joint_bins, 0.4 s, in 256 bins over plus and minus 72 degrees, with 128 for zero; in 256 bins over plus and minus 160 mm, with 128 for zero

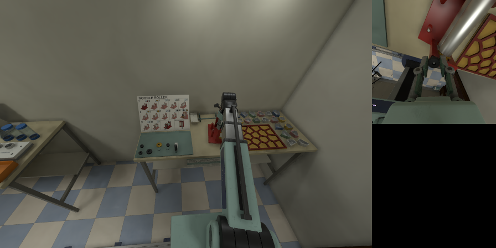R joints 11 100 77 77 0 -101 147, 641 -120 171, 0 0 -100, 37 -93 0, 26. Torso joints 605. Base. Camera 37 165 791, 72 -5 -69, -6 -100 0

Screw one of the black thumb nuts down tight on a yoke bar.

128 128 128 128 128 128 144 36 128 128 128 128
